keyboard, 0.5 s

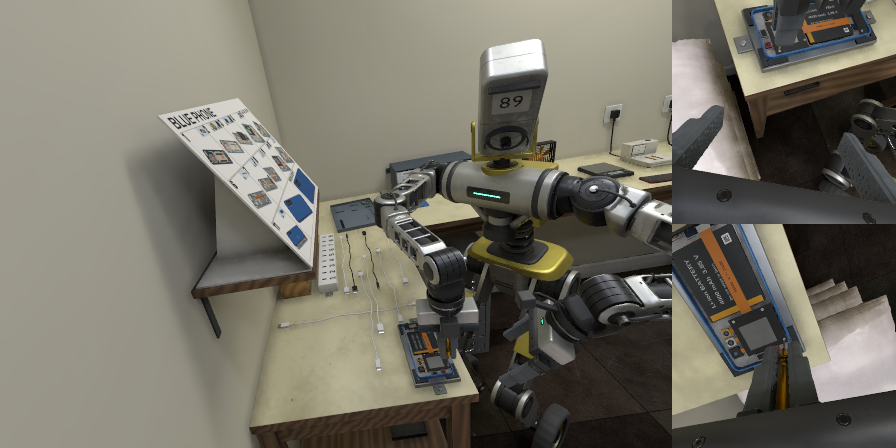R 142 552 507, 0 100 -1, 99 0 -13, 9. L 251 545 471, -54 79 29, 47 0 88, 107. Base. Camera 612, -7 41 91, 99 17 0

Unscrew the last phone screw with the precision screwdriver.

R> d1 e56 x9
